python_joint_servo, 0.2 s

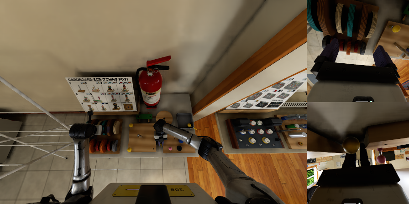R joints 20 15 -73 76 61 -95 52, 207 -58 0, -68 -6 -73, 10 -100 0, 14. L joints -19 16 12 131 20 -105 2, 287 348 189, 14 1 -99, 1 -100 -1, 94. Torso joints 498. Base. Head 0 69. Camera 216 0 873, 36 0 -93, 0 -100 0
right.servo_j([0.354, 0.268, -1.272, 1.335, 1.059, -1.666, 0.913])
right.gripper.move(0.014)
left.servo_j([-0.330, 0.274, 0.215, 2.281, 0.345, -1.838, 0.033])
left.gripper.move(0.094)
torso.move(0.498)
base.move(0.000, 0.000, 0.000)
head.move(0.001, 1.201)

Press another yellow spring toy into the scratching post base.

right.servo_j([0.354, 0.267, -1.272, 1.334, 1.059, -1.667, 0.914])
